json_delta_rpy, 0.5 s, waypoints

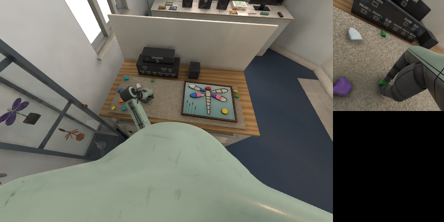R 547 216 29, 0 0 -100, 90 -44 0, 1, tips 19 42 149, 21 71 151, 8 52 89, -13 49 80. Camera 93 7 747, 47 5 -88, 12 -99 0

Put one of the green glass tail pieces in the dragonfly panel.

{"arm": {"position": {"x": -1.2, "y": 0.6, "z": 17.5}, "rotation": {"roll": 0.0, "pitch": 0.2, "yaw": 0.1}, "grip": 0.00, "thumb": {"thumb_x": 1.8, "thumb_y": 10.9, "thumb_z": -3.4}, "index": {"index_x": 2.1, "index_y": -12.6, "index_z": -4.4}, "middle": {"middle_x": 0.0, "middle_y": -1.0, "middle_z": -4.0}, "ring": {"ring_x": 0.0, "ring_y": 0.0, "ring_z": -4.0}}}
